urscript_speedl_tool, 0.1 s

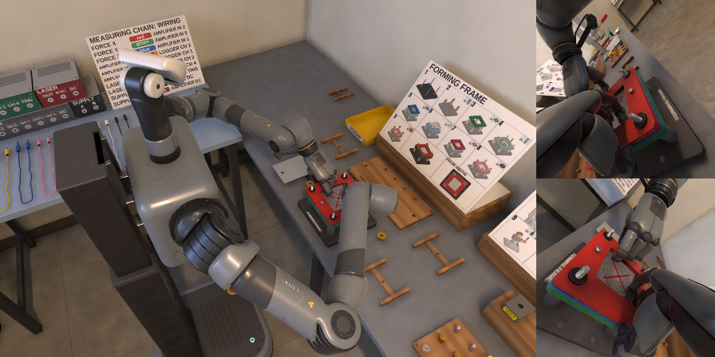R 253 930 714, 18 98 11, -28 -6 96, 18, tips 17 22 107, 26 69 107, 6 44 72, -13 41 64. L 152 929 802, 21 97 7, -58 7 81, 18, tips 17 -22 107, 26 -69 107, 6 -44 72, -13 -40 64. Base. Camera 1014, -2 74 67, 100 3 0

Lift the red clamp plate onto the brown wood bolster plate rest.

speedl(in_tool([-0.006, 0.002, -0.022, 0.00, 0.00, 0.00]), a=5) # right
rq_move(247) # right
set_thumb([0.005, 0.017, -0.004]) # right
set_index([0.000, -0.015, -0.004]) # right
set_middle([0.000, 0.001, -0.009]) # right
set_ring([0.000, 0.000, 0.000]) # right
speedl(in_tool([-0.003, -0.004, -0.018, 0.00, 0.00, 0.00]), a=5) # left
rq_move(247) # left
set_thumb([0.005, -0.016, -0.008]) # left
set_index([0.000, 0.014, -0.003]) # left
set_middle([0.000, 0.000, -0.011]) # left
set_ring([0.000, 0.000, -0.011]) # left
set_base([0.000, 0.000, 0.00])
